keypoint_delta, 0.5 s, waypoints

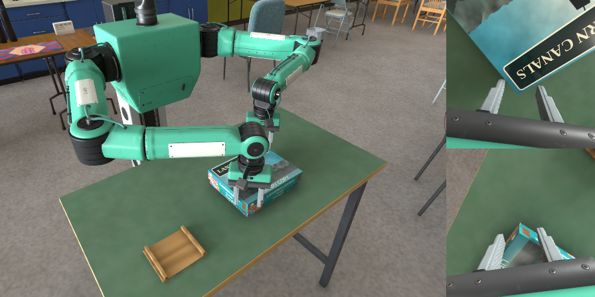R 72 617 600, 0 100 0, -99 0 12, 53. L 135 615 875, 0 100 0, -99 0 12, 51. Base. Camera 681, 0 59 81, 100 0 0

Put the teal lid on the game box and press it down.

R496421479505500500496500501 L507421521491500501510500499 B500500500
